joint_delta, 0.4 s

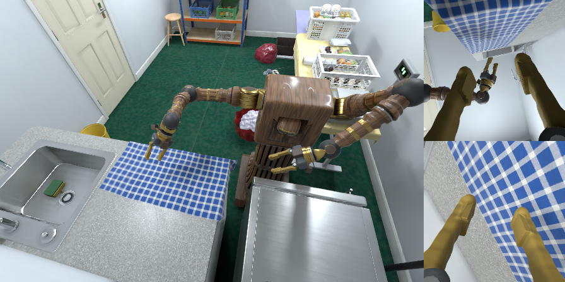R joints 109 88 88 97 -117 -82 -29, 463 -627 1036, 47 -42 -78, -43 66 -62, 45. L joints 149 12 39 115 -109 20 59, 419 -83 1084, 18 -84 -51, 98 21 0, 50. Torso joints 332. Camera 876 -213 1796, -58 -17 -79, -23 97 -4

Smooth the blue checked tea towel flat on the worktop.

R497476479485500525321500 L500500500500500500500500
